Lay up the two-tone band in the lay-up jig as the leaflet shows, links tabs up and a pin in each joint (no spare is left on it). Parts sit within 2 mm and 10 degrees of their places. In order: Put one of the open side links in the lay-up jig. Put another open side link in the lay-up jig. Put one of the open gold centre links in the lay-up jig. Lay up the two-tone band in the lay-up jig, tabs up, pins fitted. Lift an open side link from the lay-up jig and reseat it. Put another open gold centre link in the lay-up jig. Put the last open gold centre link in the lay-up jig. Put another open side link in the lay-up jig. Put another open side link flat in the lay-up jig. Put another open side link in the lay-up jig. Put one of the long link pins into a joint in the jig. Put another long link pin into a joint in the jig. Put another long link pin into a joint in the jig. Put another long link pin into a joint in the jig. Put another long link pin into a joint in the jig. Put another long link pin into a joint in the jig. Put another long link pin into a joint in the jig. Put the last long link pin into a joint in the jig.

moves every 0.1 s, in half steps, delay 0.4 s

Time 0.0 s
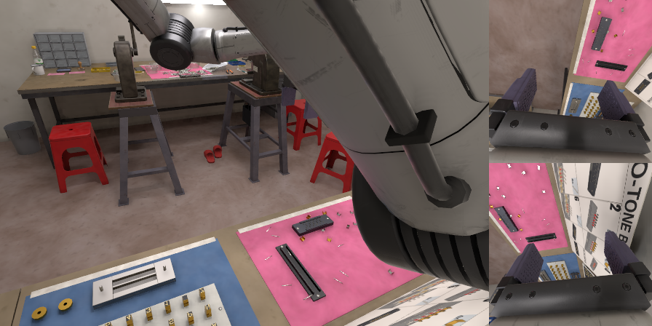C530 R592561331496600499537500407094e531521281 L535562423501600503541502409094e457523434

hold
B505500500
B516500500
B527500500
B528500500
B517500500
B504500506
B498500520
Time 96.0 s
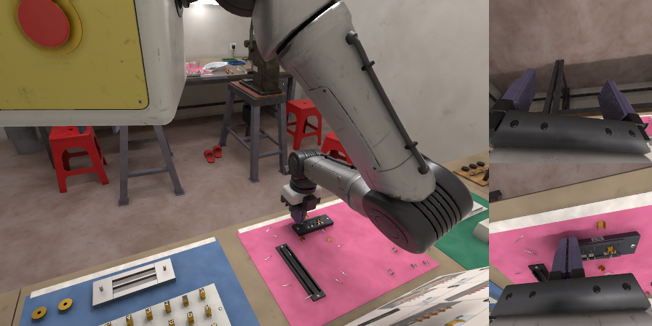C530 R544631397501600497593500538001e559558324 L384597457498600501600502509094e348558387

R500502500
Re494504498
R502500500
R502500500
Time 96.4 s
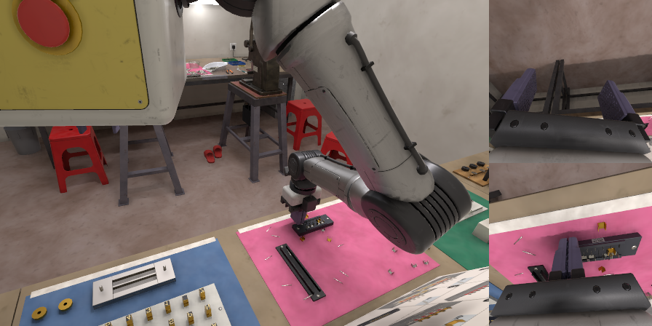C530 R544632397501600497593500538001e559558324 L384597457498600501600502509094e348558387

R504500502
hold
hold
R504498502
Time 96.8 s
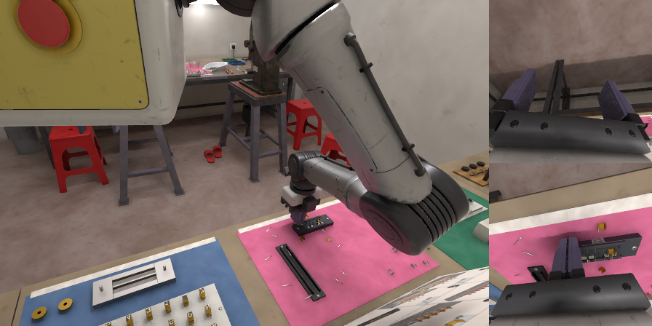C530 R544632397501600496593500538001e558559324 L384597457498600501600502509094e348558387

hold
hold
hold
hold
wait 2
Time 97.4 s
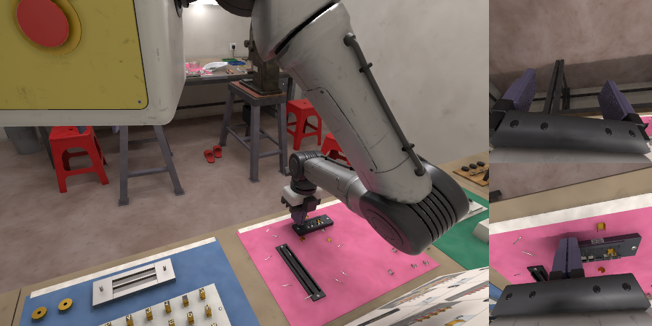C530 R545632397501600496593501537000e558559324 L384597457498600501600502509094e348558387

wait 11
R504500502500500500507
R502500502
hold
hold
R502500502500500498495
hold
hold
hold
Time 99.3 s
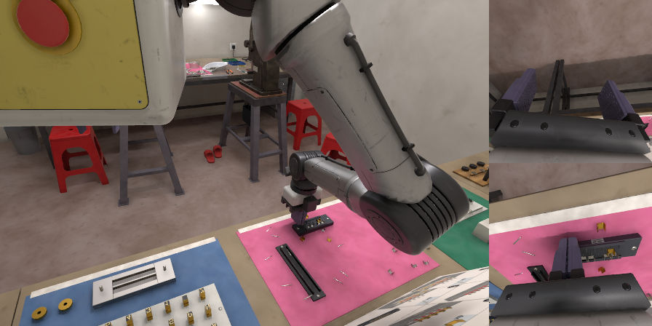C530 R545632397500600496593501537001e558559324 L384597457498600501600502509094e348558387

hold
hold
hold
hold
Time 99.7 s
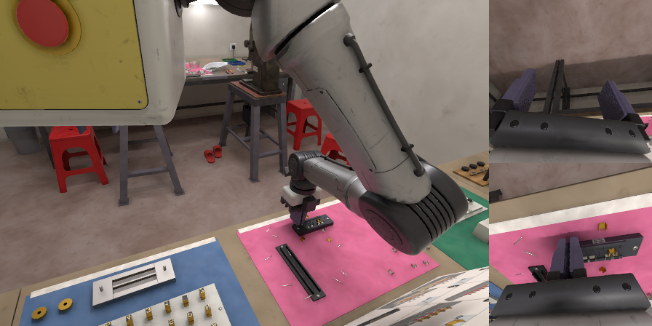C530 R544632397501600496593501537004e558559324 L384597457498600501600502509094e348558387

R504500500
R504500502
hold
hold
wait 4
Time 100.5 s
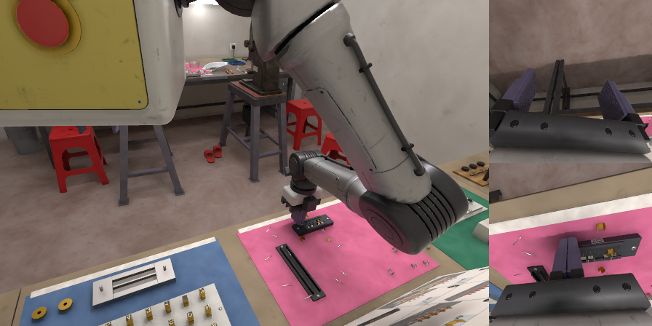C530 R545632398501600496593501537000e558559325 L384597457498600501600502509094e348558387

hold
R506498502
hold
R508498504
hold
R508496504
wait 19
R508496504
hold
hold
R508496504
hold
hold
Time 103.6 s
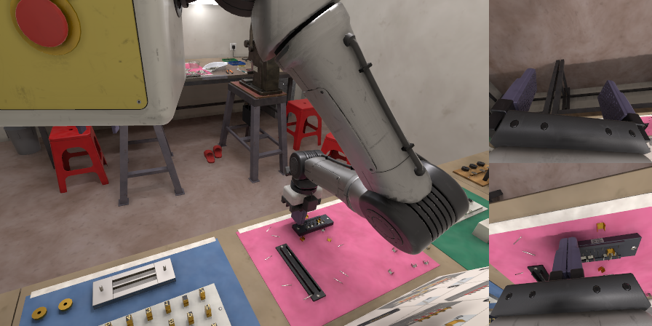C530 R545632397500600496593501537000e558558325 L384597457498600501600502509094e348558387

R498500498
hold
hold
hold
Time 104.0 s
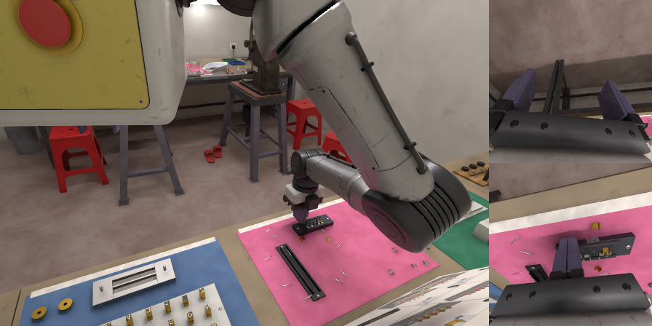C530 R546631398501600496593500537000e559558325 L384597457498600501600502509094e348558387

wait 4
Le488492505
Le471474513
Le457458520
Le457452524
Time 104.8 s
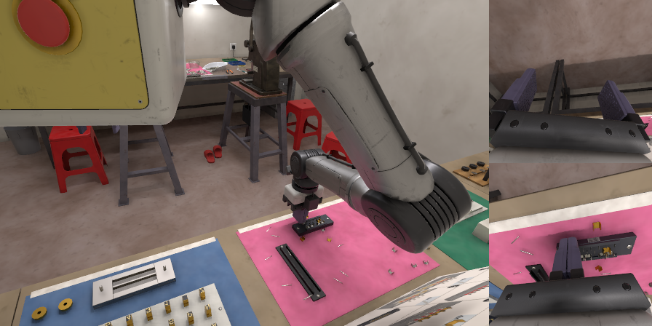C530 R546631398501600496593500537000e559558325 L384597457498600501600502509094e348558387

Le461450524
Le465448526
Le469448527
Le473448527
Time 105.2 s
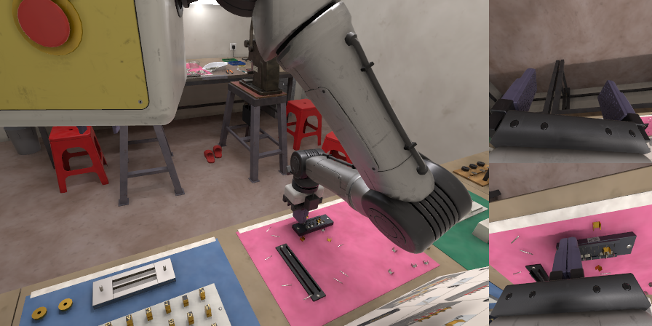C530 R546631398501600496593500537000e559558325 L384597457497600501600502509094e343553389

Le477446527
Le481444527
Le485444529
Le489444528
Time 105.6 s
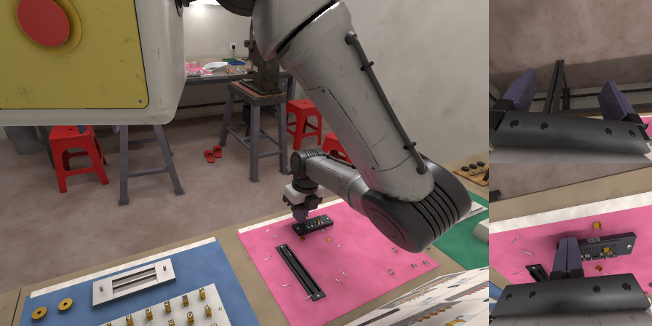C530 R546631398501600496593500537000e559558325 L384597457497600501600503509094e336542395

Le493444528
Le499442528
Le503444528
Le507444528
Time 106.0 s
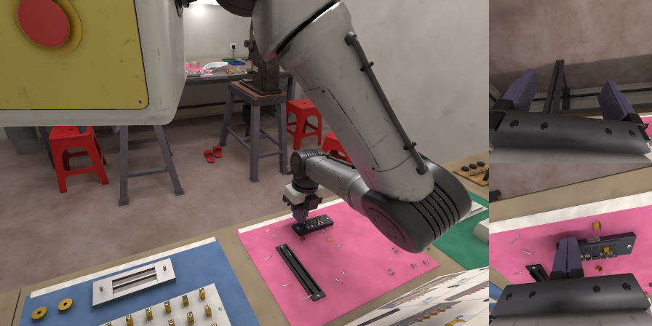C530 R546631398501600496593500537000e559558325 L384597457497600501600502509094e331530401

R500500500 Le509444530
Le513442529
Le519444527
Le523444527
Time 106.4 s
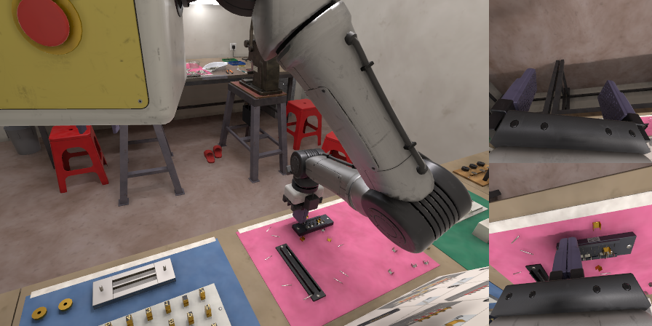C530 R546631398501600496593500537000e559558325 L384597457498600501600502509094e331518406

Le527446527
Le531448527
Le537446526
R500496500 L504498500502502500460e531460519
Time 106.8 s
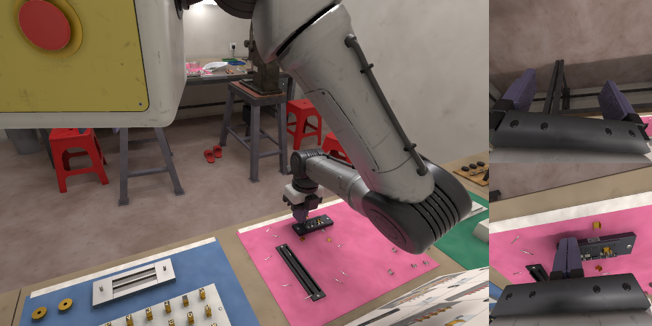C530 R546631398501600496593500537000e559558324 L384597457498600501600502509094e334506412

R498490500e502498496 L514496499504504496460
R494482498 L528498497508508492460
R492470494 L542496494516512489460
R490456494500498500500 L560488493521516485460
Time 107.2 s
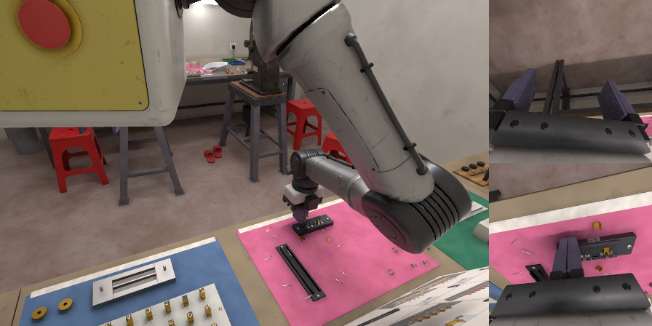C530 R546631398501600496593500537000e559558325 L384597457498600501600502509094e340494418

R488456495500494500500 L569494487523518483460e510494506
R486456493500486500500 L571494481523520483461
R488458493500478500500 L571494477523520483500
R488458495500472500500 L573496475525520483500
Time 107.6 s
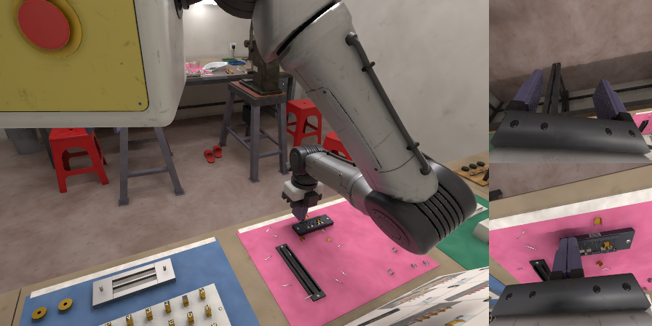C530 R545627397501600496593500537000e560557323 L389596457503600508600497504072e341492419

R488460493500468500500 L577500471525518483500
R488460495500468502500 L579502467523518483500
R488460495500468502500 L579500465523520483500
R488462495500466500500 L579500465525520481500e499566484
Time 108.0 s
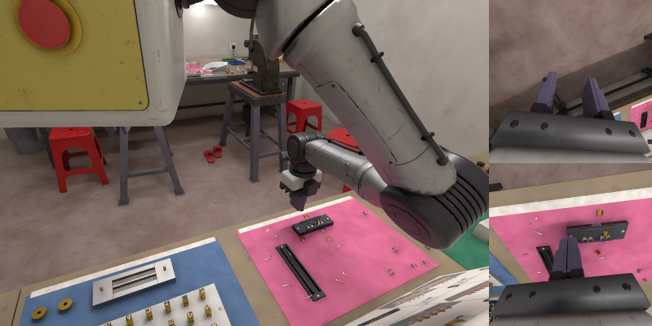C530 R542617396502600497589500546000e564553322 L404595454517596524598485488036e343492419

R488466495500466500500 L578500461525520481500
R488468495500468500500 L580500458525520483500
R486468495498468500500e523480515 L582502456525518483500
R486468495498466500500 L584502456525518483500
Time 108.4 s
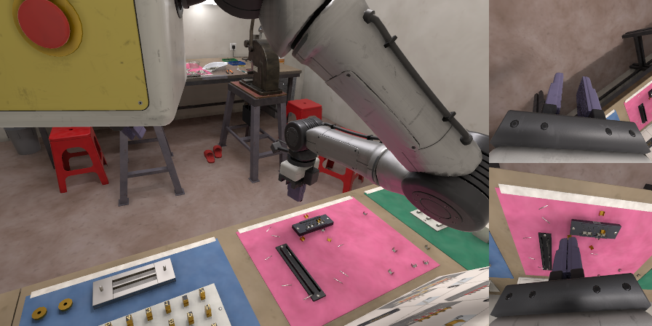C530 R540609396502600497575500566000e571546324 L421596447533587536593477471024e341504417

R486470495500466500500 L584504454525520481500e529574481
R488474495500468500500 L582502452525520481500
R488476495500468500500 L582504450525520483500
R488476493500466500500 L580506448523518483500
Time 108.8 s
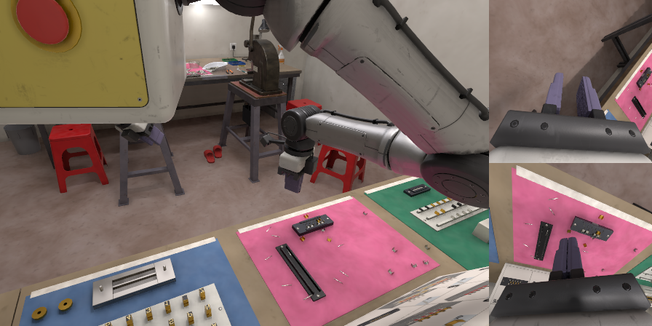C530 R537601395503600498557500582000e576540327 L438596439550574545584472453024e343520413

R488478493500466502500 L582506450523520483500e541570466
R486482495500468502500 L580506450525520483500
R486484497500468500500 L580504450525520483500e546564462
R488488495500466500500 L578506449523518483500
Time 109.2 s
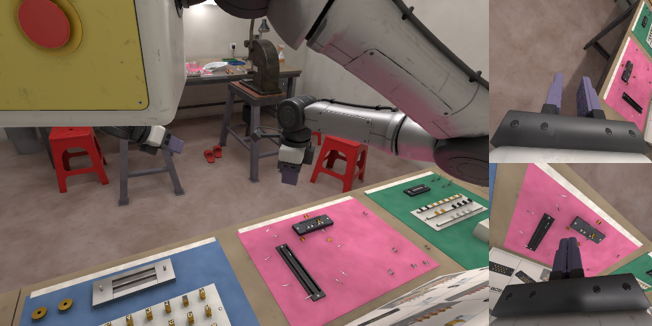C530 R534595395504600498535500594000e580535331 L456597429565558549572472437024e350536408

R490490494500466500500 L578504453523518481500e550558454
R492494494500470500500 L578504453523520483500
R494498498500472500500 L574504453525520483500
R496500498500478500500 L568504457523518483500
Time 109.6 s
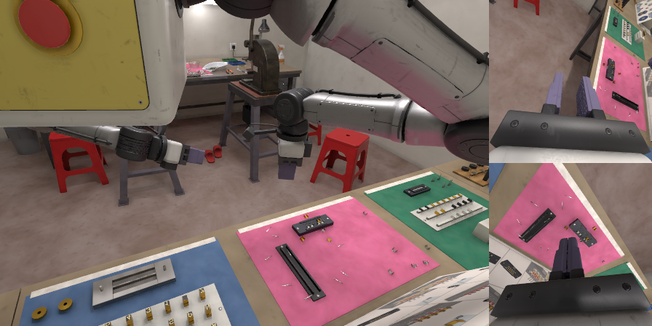C530 R531591394504600500511500599000e584530335 L474598419578540547559477422024e359551401

R498500498500486500500 L558504463519516485500e545550432
R500500500500492500500 L551502472517514487500e544536444
L551504474518514489500e549516478
L559506469520514489500
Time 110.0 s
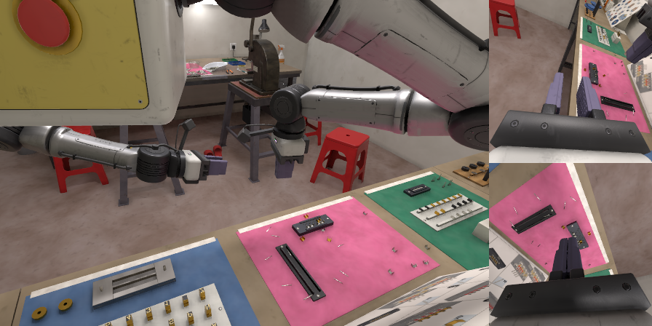C530 R529590394504600500487500599000e586527339 L491599409589521541544485412024e371563390

L565504469518512489500
L565502473510508492500
L561502475504506496500
L557504479
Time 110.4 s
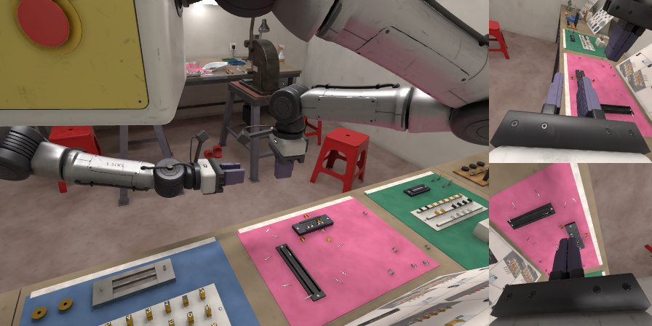C530 R528590394504600501480500598000e586525340 L504600402594507533533493406024e381571379

L553502486502500500500
L548500490
L536500492
L522502497
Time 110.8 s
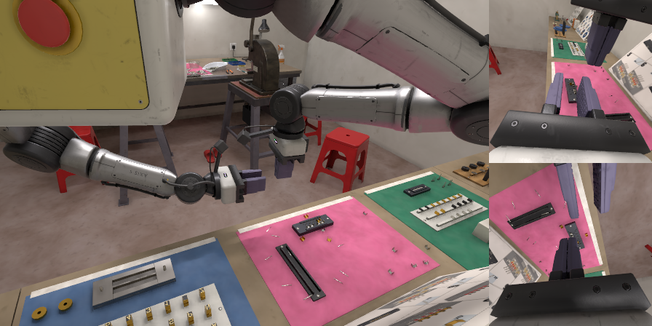C530 R528590394504600501480500598000e586526340 L518600397596498526526500403024e395568382

L510502500e514494505
hold
hold
hold
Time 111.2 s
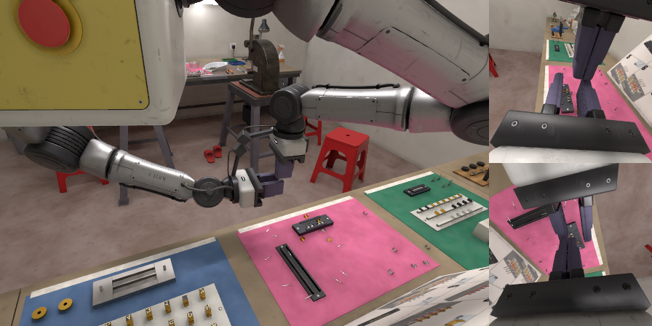C530 R528590394504600501480500598000e586526340 L528600394596498526526500403024e406567380

L500500498
hold
hold
hold
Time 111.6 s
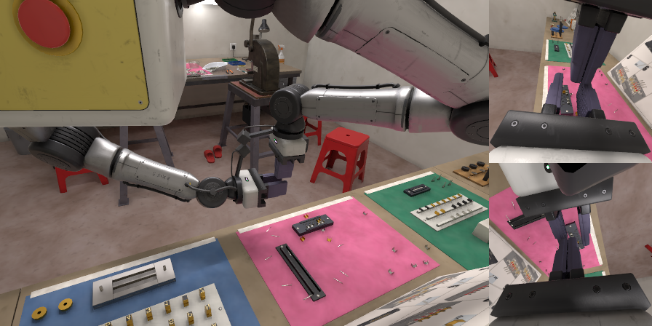C530 R528590394504600501480500598000e586526340 L529601394596498526526500404024e408566381

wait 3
R494502498
R488504499
R484504497
R486506497
R492506498
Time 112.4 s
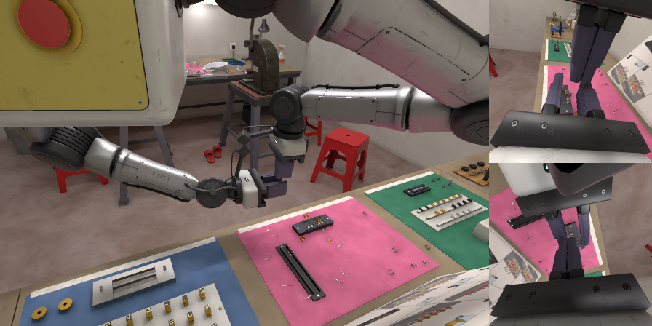C530 R528590394504600501480500598000e586526340 L529601394596498526526500403024e408566381

R496504498
R498502498
hold
R500502500
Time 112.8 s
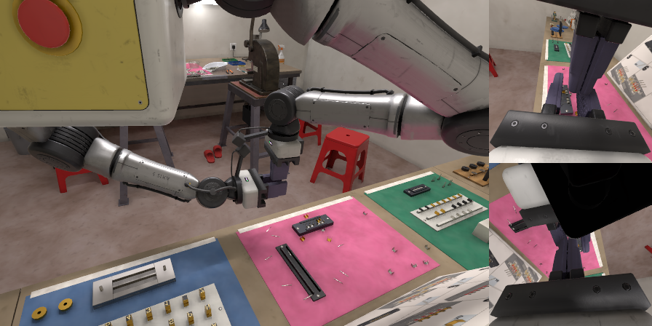C530 R525591393504600501480500598000e585529340 L529601394596498526526500404024e408566381

hold
hold
hold
hold
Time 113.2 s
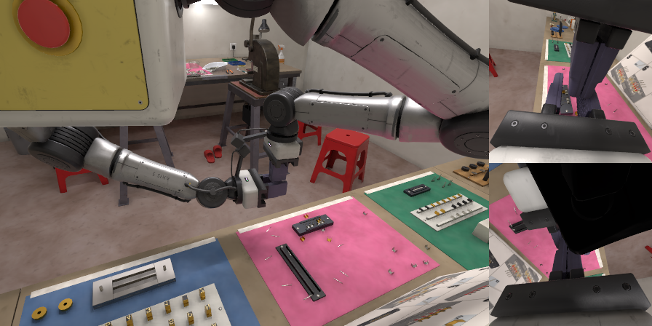C530 R525591393504600501480500598000e584530339 L529601394596498526526500403024e408566381

hold
hold
R500502500
L500500500500500500476
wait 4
R500500498
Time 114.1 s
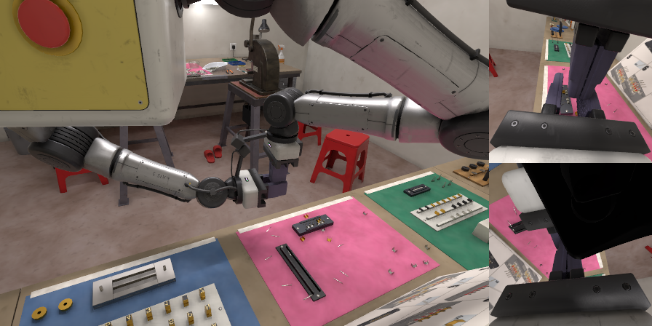C530 R525592393504600501480500598000e584530339 L529601394596498526526500403024e408566381

R500500500500498500500
hold
hold
hold
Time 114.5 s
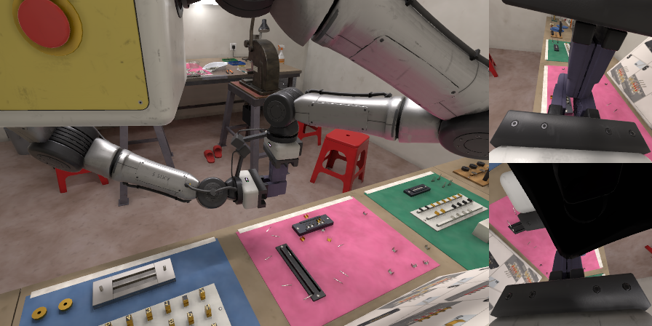C530 R525592393504600501480500598000e584530339 L529601394596498527527501404010e408566381

R500502500500500500514
R500502498500500500507
hold
hold
R500500504
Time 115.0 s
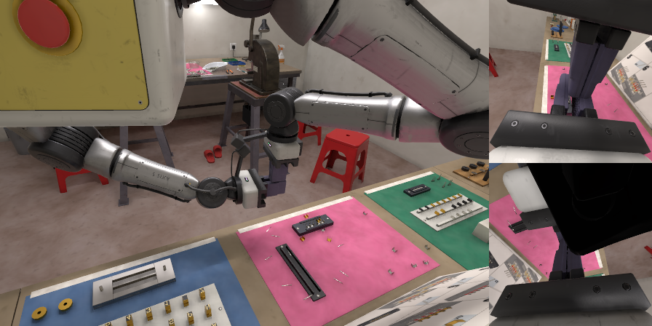C530 R525592393504600501480500598000e584530339 L529601394596498526526500404010e408566381

R500500502
hold
hold
Re498502494
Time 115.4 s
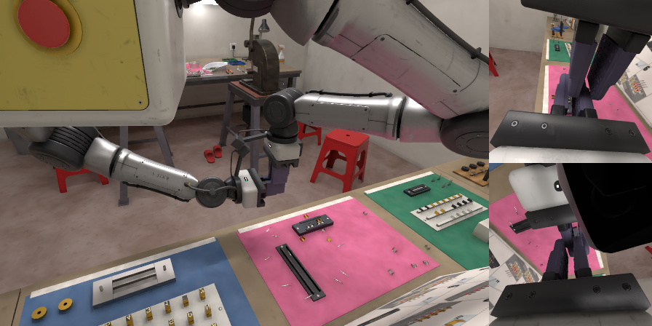C530 R525592393504600501480500598008e584530339 L529601394596498526526500404010e408566381

hold
hold
hold
hold
hold
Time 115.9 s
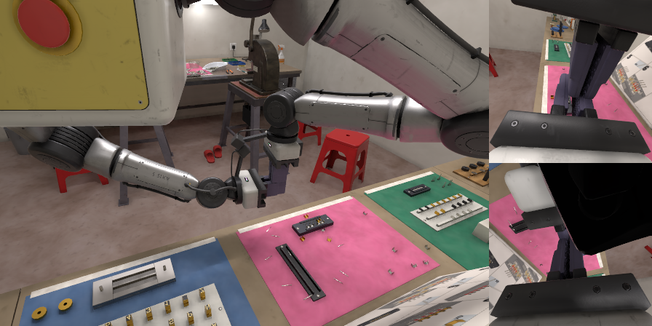C530 R525592393504600501480500598004e584530339 L529601394596498526526500404010e408566381

R500500498
R500498498
R500496500
R500496500
R498494500 L500502502
R498494500
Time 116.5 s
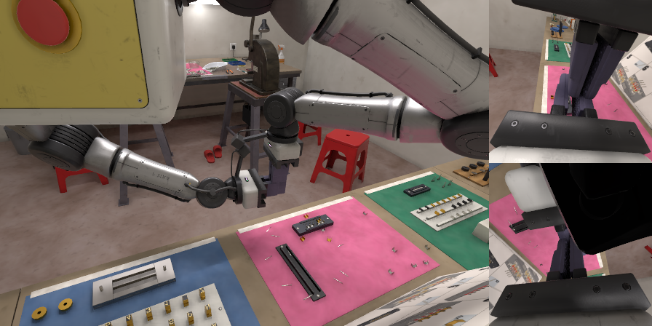C530 R525591392504600501480500598004e584530339 L529601394596498526526500404010e408566381

R498492500
R498492500
R498490500
R498490500
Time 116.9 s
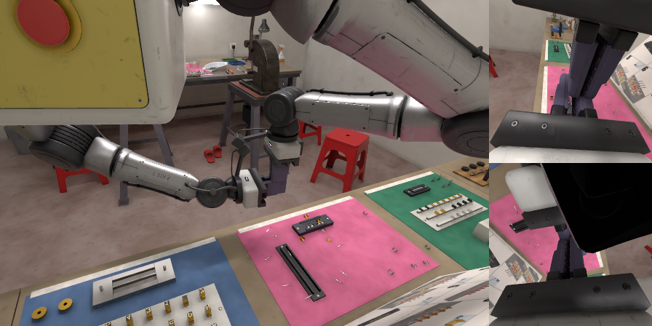C530 R525591392504600501480500598004e584530339 L529600394596497526526500403010e408566381

R498488500
R498488500
hold
hold
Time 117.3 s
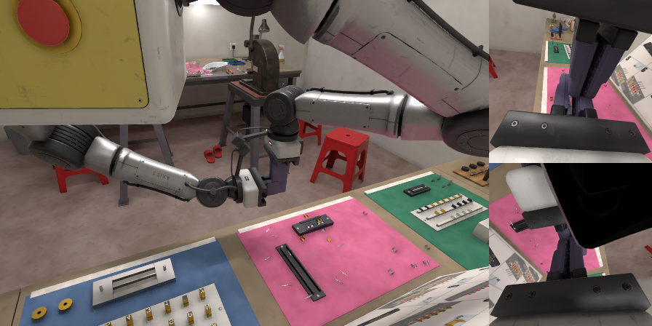C530 R525590392504600501480500598004e584529339 L529599394596497526526500403010e408566381

hold
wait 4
R500488500
R500486502
R502486502 L498512502498500504500
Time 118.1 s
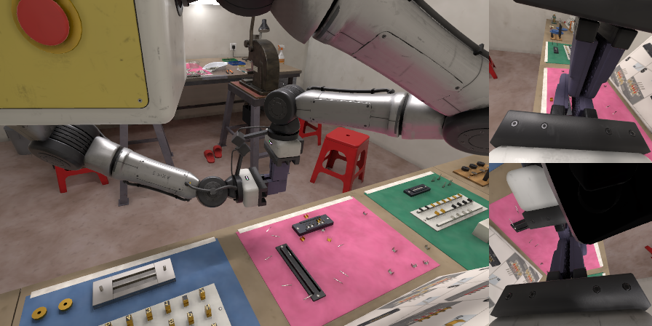C530 R525590392504600500480500598004e585529339 L529599394596496526526500403010e408566381

R502486504
R502484504
hold
R504492500
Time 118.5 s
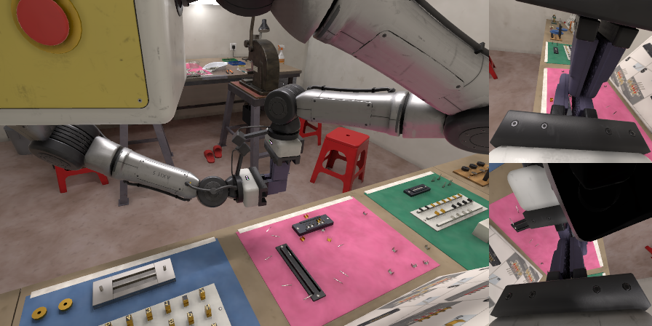C530 R525590392504600500480501598004e585528339 L530599394596496526526500403010e408565381

R504496500
R502496500
R502496502 L500500500
hold
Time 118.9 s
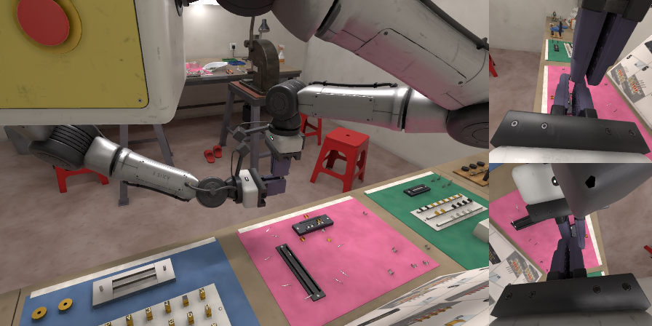C530 R526587393504600501479500598004e586526340 L529601394597498526526500403010e408566381

R500500500
hold
hold
hold
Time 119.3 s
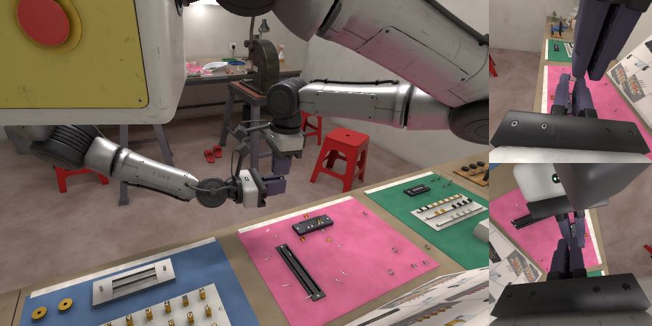C530 R526586393504600501480500598004e586525340 L529601394597498526526500403010e408566381

hold
hold
R498500500500500500514
R496502502
R496504504
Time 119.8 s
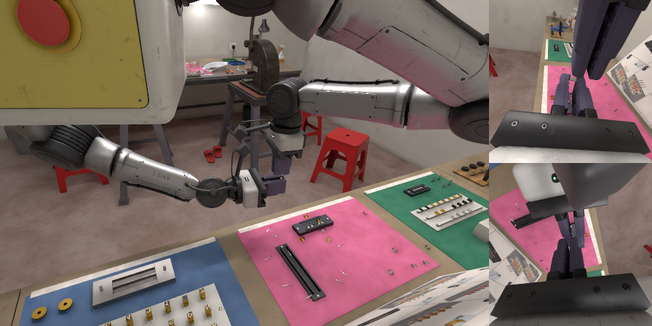C530 R526586393504600501480500598004e586525340 L529601394597498526526500403010e408566381

R496504504
R494504504
R494504502
R498506502
R500506500
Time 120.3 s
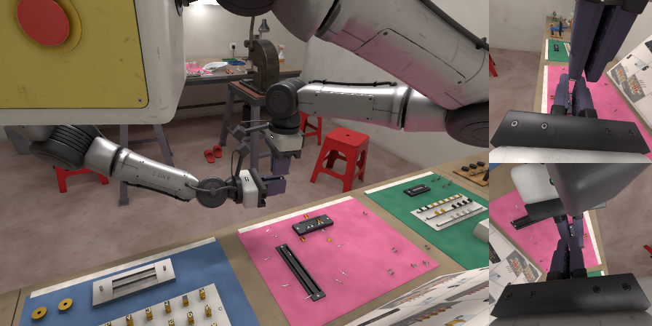C530 R526587394504600501480500598009e586527341 L529601394597498526526500403010e408566381

R500508500
R500512500
R500512500
R500510500
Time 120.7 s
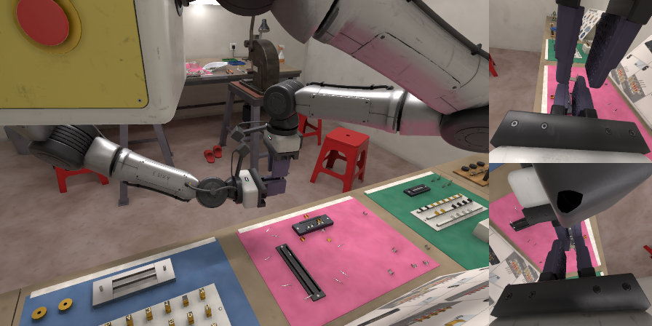C530 R525588394504600501480500598018e585529341 L529601394597498526526500403010e408566381

R500506500
R500504500
hold
R500502500
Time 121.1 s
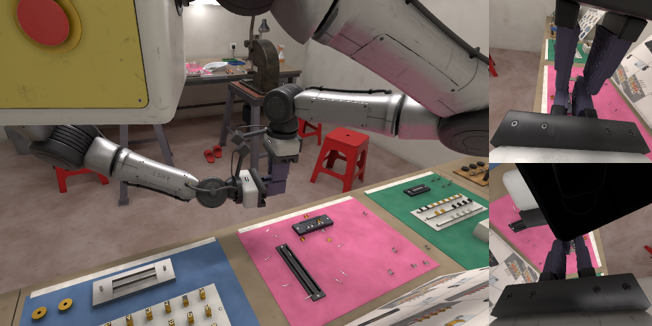C530 R525590394504600501480500598018e584530340 L529601394597498526526500403010e408566381

hold
hold
hold
hold
hold
